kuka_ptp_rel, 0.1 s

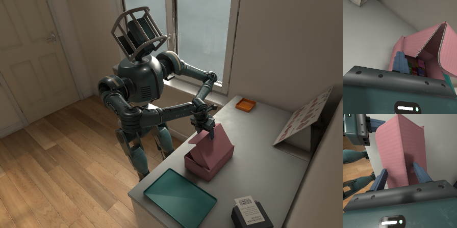R joints 98 23 -99 92 102 -67 -23, 475 -1 188, 3 29 -96, 100 0 3, 70. L joints 48 50 -88 126 -18 -67 111, 470 134 98, 90 -17 -40, -2 -94 34, 0. Torso joints 454. Base. Camera 905 -724 920, -55 60 -59, 76 65 -4

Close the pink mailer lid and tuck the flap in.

R: PTP_REL {A1 -0.07, A2 -0.05, A3 0.00, A4 -0.20, A5 0.05, A6 -0.02, A7 -0.16}
R: GRIP(69.5)
L: PTP_REL {A1 -0.55, A2 -0.43, A3 -0.06, A4 -1.00, A5 -0.69, A6 0.48, A7 0.40}
